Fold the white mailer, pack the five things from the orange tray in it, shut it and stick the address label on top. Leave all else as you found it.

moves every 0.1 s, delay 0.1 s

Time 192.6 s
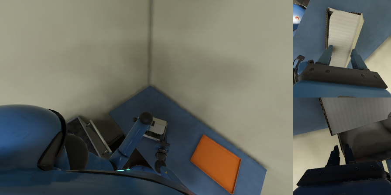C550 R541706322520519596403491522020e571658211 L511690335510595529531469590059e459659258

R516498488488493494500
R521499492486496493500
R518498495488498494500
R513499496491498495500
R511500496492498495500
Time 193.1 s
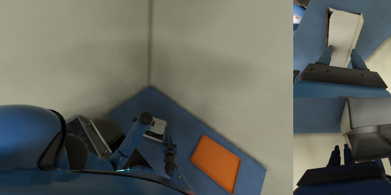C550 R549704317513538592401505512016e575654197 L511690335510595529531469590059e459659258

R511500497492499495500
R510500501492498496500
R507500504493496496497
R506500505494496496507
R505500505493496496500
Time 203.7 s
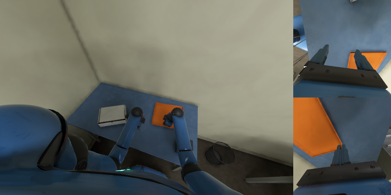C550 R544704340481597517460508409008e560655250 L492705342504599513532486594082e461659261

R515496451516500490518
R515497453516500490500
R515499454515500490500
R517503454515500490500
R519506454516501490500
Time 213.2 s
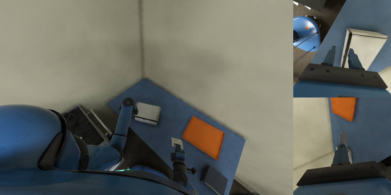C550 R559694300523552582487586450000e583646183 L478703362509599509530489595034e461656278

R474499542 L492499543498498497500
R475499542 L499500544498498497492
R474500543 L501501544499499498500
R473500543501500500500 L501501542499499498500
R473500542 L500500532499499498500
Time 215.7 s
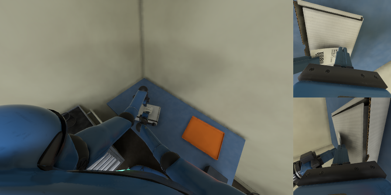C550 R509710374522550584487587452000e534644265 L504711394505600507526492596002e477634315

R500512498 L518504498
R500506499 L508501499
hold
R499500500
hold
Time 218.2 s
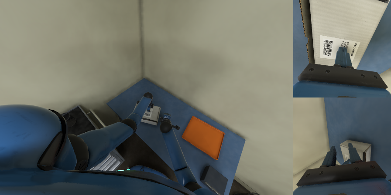C550 R548694355518567572477574437040e557658236 L510717383503600508526491596002e479641306

R512479498502512512505 L493501474
R511478498502512513500 L495506482
R512479498502512513503 L499508494
R513480499502512513500 L500506500
R513480500501512513504
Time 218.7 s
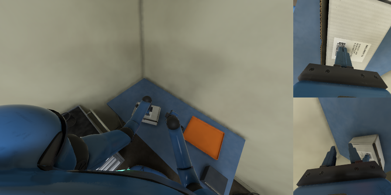C550 R556682354517569570446566447040e559658236 L508718375503600508526491596002e476647298

R512480500501512513500 L500497501
R511481500501511512500 L500492500
R506488500501507507500 L500493500
hold
hold
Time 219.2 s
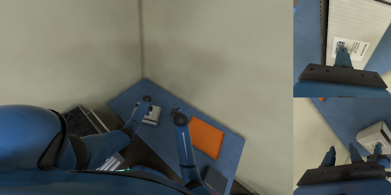C550 R561672353515571568424553462044e559658238 L508716375503600508526492596002e475647297

R500500500500500500500
hold
hold
hold
hold
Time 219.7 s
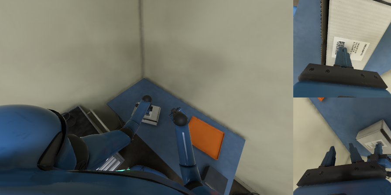C550 R561672354515571568424553462044e559658239 L508716375503600508526491596002e476647297

hold
R499499500
hold
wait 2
R505490499501505506500 L498493500
R510481498501510512505 L494486499500499500500
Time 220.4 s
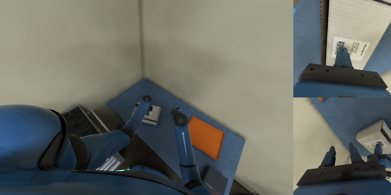C550 R561672354515572568423552463044e559658239 L508716375503600508526492596002e476647297

R512478497501512513500 L489482493500495500500
R512479498502512513500 L484481486500491500495
R511479498502512513500 L480484477499487500500
R511479498502512513503 L479488469499484500500
R512479498502512513500 L478490467499482500500
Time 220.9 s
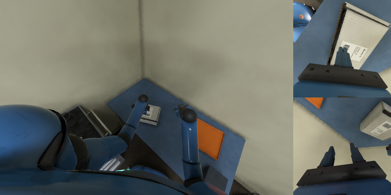C550 R568660353512573568406530484049e561657243 L500706367502600508510492599001e471652289

R512480498501512513500 L478491467498482500500
R512480499501511513500 L479494467498482499500
R512480500502511513500 L481497467498482499500
R512480499502512513500 L484501467498482500500
R512479498501512513503 L487505466499482500500
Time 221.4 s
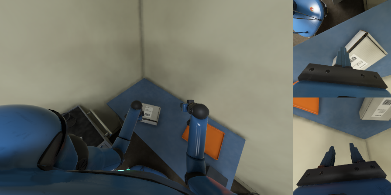C550 R575648352509573568400505507047e563655249 L488703348501600506475494597000e464657272

R512479498501512513500 L489508465499482500500
R511479498502511513500 L490509466499482500500
R510482499502510511500 L490509466499483499500
R508487499501508508500 L490508466498483499500
R504493499500504505500 L489508466498482500500
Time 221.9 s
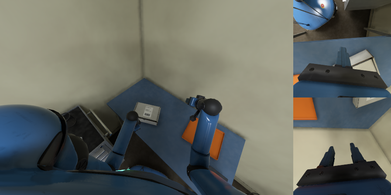C550 R581638351506573568406482528050e567653256 L482707329500600505444496583000e457659254

L489509466499482500500
R500500500 L489510467499483499500
L489509466499483499500
L490508466499482500500
L490508466499482500500
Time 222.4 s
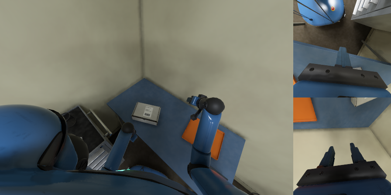C550 R582637351505573568407479530050e568652257 L476712310499600502419498559000e451656236

L490509467499483499500
L490508469499484499500
L492506477499487499500
L495504484499492500500
L498502492499496500500
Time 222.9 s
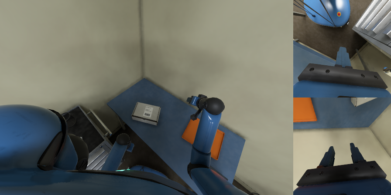C550 R582637351505573568407479530050e568652257 L472716295500600501405500532000e445650220

hold
hold
hold
R500499500 L500499500
R500494500e500495500 L500494500e499495500
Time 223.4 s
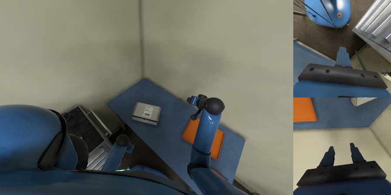C550 R582637351505573568407479530050e567652257 L471717293500600500405500531000e445650218

R500487500e500487499 L500487500e499487500
R500482500e500482499 L500483500e499482500
R500484499e500484499 L500484500e500483500
R500491499e500491499 L500490500e500490500
hold
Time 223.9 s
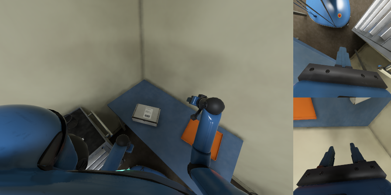C550 R582637351505573568407479530050e568653257 L471717293500600500405500531000e445650219

L500500500
hold
hold
hold
R500499500 B499501504
B496503512
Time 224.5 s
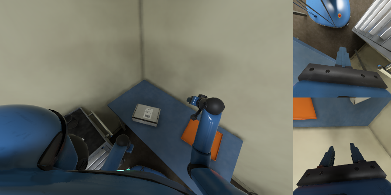C550 R582637351505573568407479530050e568652257 L471717293500600500405500531000e445650219

B492506523
B488509534
B484511544
B481513553
B478515562
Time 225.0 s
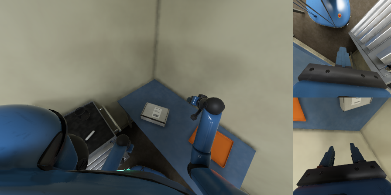C550 R581637351505573568407479530050e569652256 L471717293500600500405500531000e446650220

B476517568
B474517572
B474518574
B473518575
B474518574
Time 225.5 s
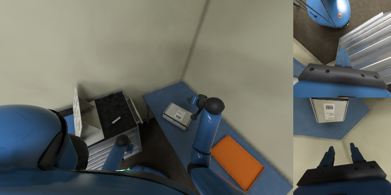C550 R582637351505573568407479530050e570652256 L471717293500600500405500531000e446650221

B474517572
B477516567
B479515561
B482513552
B484510543
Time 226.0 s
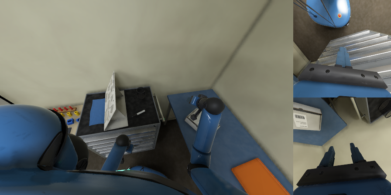C550 R582637351506573568407479530050e570652257 L472717293501600500405500531000e447650221

B488508533
B493506522
B497503511
R502501502500500500500
hold
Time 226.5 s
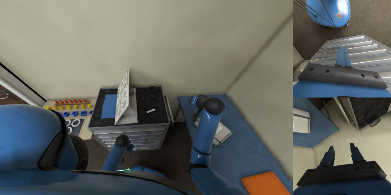C550 R582636351506573568407479530050e568652258 L472717293501600500405500531000e446650219

hold
hold
hold
hold
hold
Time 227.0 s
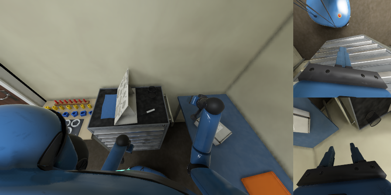C550 R582637351506573568407479530050e568652257 L471717293500600500405500531000e445650219

hold
hold
R494499502500499501500
R484496505500498501500
R470493510501497502500
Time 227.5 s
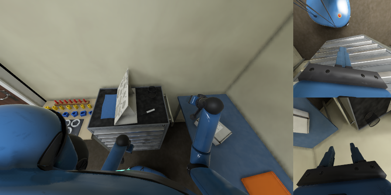C550 R579636352504573568407479529050e567652258 L471717293500600500405500531000e445650219

R459491514501496503500
R453490517501495504500
R452490518501495504500
R452490518501495504500
R451489518501494504500
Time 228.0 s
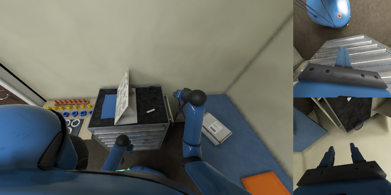C550 R556632360494572569406473521050e561649265 L471717293500600500405500531000e445650219

R451489516501494504500
R451490516501495504500
R450489517501495504500
R451489517501494504500
R452490517501494504500
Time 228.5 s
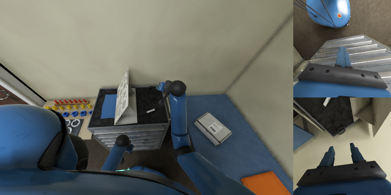C550 R528626370482570569407465511050e551643274 L471717293500600500405500531000e445650219

R453492517501495504500
R455495516501495504500
R457500515501494504500
R459505515501494504500
R460509514501495504500
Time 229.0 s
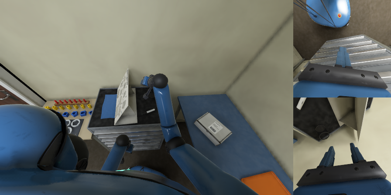C550 R502624380470567567409459501050e541635281 L471717293500600500405500531000e445650219

R460510513501495505500
R461511512501495505500
R463510512501495504500
R466509511501495503500
R474507508501496503500
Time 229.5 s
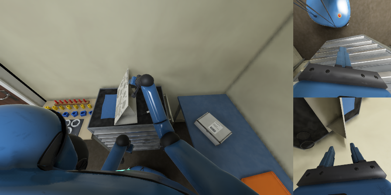C550 R480630387459564565413452492050e534630284 L471717293500600500405500531000e445650219

R484505506501498502500
R494502503501499501500
hold
hold
hold
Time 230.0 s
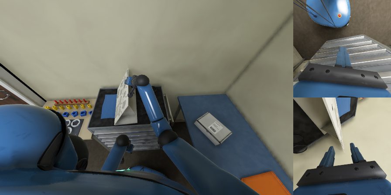C550 R474631389455562564414450489050e531628285 L471717293500600500405500531000e445650219

R500500500
hold
R497504502497499500500
R494512505492496499500
R491518507490495498500
R489519507491496499500
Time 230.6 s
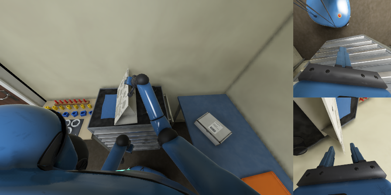C550 R473634390454566559414450489050e531625288 L471717293500600500405500531000e445650219

R490517506493496499500
R492513505495497499500
R495508503497499500500
R497503501
hold
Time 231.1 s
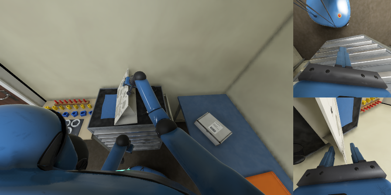C550 R468643393452574548414450490050e529616294 L471717293500600500405500531000e445650218

hold
R501500500500500500460
R501500500500500500460
R500499500500500500460
hold
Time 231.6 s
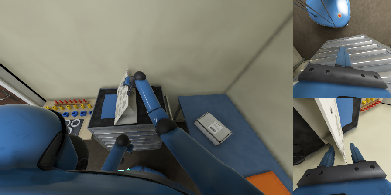C550 R468643393452573548414450490050e528615294 L471717293500600500405500531000e445650219

hold
R500500499500500500462
hold
hold
hold
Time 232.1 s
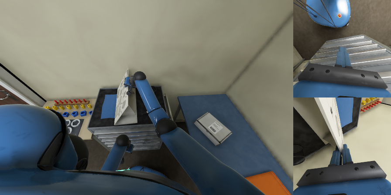C550 R468643393452573548414450490009e528616294 L471717293500600500405500531000e445650219

hold
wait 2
R500495501501501503500
R501490501503503506500
R502485502504504508500
R501482501504504508500
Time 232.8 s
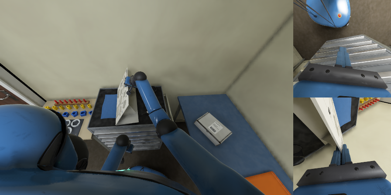C550 R468641394450571550416447491007e529617293 L471717293500600500405500531000e445650218

R498476500503503503500
R496474498501501497500
R495471497501501494500
R496471496501501493500
R500468495501501492500
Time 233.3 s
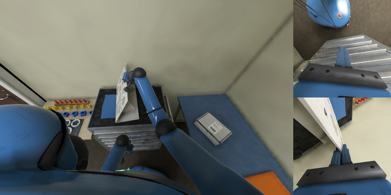C550 R467629393452568555416447493007e527616293 L471717293500600500405500531000e445650219

R506466495501502491500
R512465494501503491500
R518466493501503492500
R522468493501503493500
R524471494500503494500
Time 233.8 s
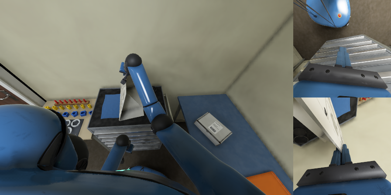C550 R471611390466574558408461496007e523608296 L471717293500600500405500531000e445650219

R525475494500502496500
R525479493500502497500
R523484494500502498500
R519488496
R511494497500501499500
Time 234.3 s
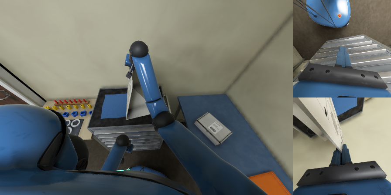C550 R485598387475576559405469500007e525606298 L471717293500600500405500531000e445650218

hold
R499499500
hold
hold
B500499495
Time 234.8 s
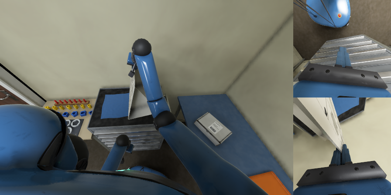C550 R487596387476577560405470501007e526606298 L471717293500600500405500531000e445650218

B499498486
B499496476
B499495468
B499493459
B498492450
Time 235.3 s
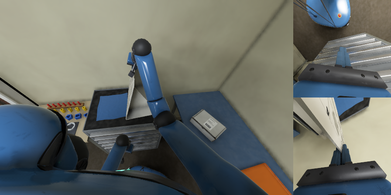C550 R487596387476577560405470501007e526606298 L472717293500600500405500531000e446650218

B498491443
R501498498 B498491437
B497490432
B497488427
B497488424
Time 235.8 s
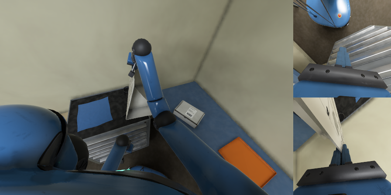C550 R487596386476577560405470501007e526606298 L471717293500600500405500531000e445650218

B497488422
B497488421
B497488423
B497488424
B497489427
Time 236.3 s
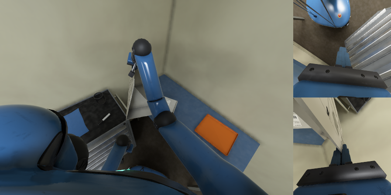C550 R487596386476577560405469501007e525606298 L471717293500600500405500531000e445650218

B497490432
B498490437
B498491444
B498492451
B499493459
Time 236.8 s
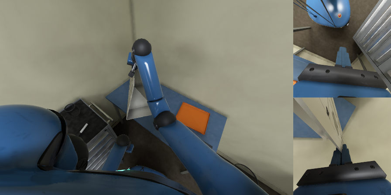C550 R487596386476577560405470500007e525606298 L471717293500600500405500531000e445650219

B499495467
B499497477
B500498486
hold
hold
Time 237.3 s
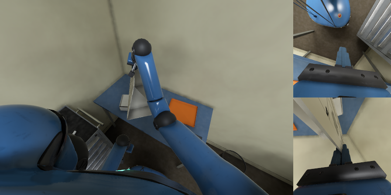C550 R487596387476577560405469500007e525606299 L471717293500600500405500531000e445650219

hold
hold
hold
R503507496501498501500
R506517494502495502500
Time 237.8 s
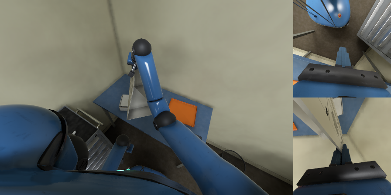C550 R487596386476577560405470501007e526606298 L471717293500600500405500531000e445650218

R508523493503494503500
R509526493503494503500
R510531495501492503500
R512535497500491503500
R515537498500490503500
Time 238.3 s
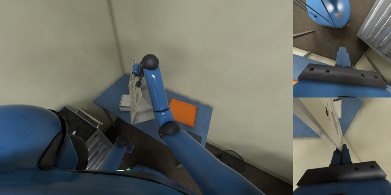C550 R491610383465573559407465488007e533620293 L471717293500600500405500531000e445650219

R518538497499490503500
R520537496499488502500
R521536494499487502500
R522533492499485502500
R524528490500484501500
